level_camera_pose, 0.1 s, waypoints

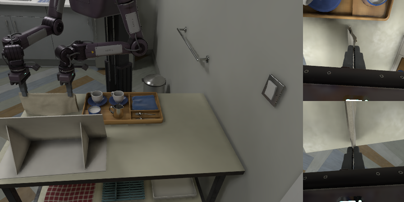R -583 637 893, 1 100 -8, 9 -9 -99, 2. L -368 636 912, 0 100 -9, 8 -9 -99, 2. Base. Camera 758, 4 58 81, 100 -7 0
R354659473501600492509491401002 L408659478500600491508491401002 B500500500

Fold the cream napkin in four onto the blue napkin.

R354662476501599487509487401004 L407661481501599488508488401000
